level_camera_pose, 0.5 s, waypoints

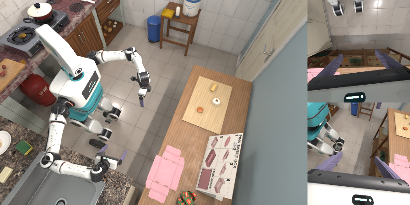R -248 1148 278, 18 71 68, 97 0 -25, 128. L -60 1110 656, 0 100 0, 28 0 96, 128. Base. Camera 1356, 0 87 49, 100 0 0
R438787320518571568597500475128 L485778414500600500528500596128 B500500500

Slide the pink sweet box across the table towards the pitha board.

R438787320518571568597500474128 L485777414500600500528500596128 B527500501
